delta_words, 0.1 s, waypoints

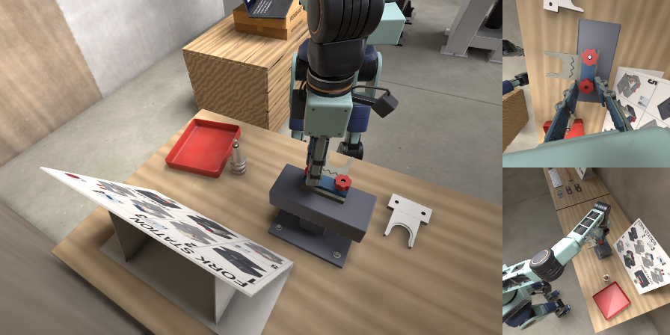R 95 396 331, -1 100 0, -14 0 -99, 40. Camera 579, -5 76 65, 100 7 0

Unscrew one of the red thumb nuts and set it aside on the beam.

R right 1 tipaway 0 close 19
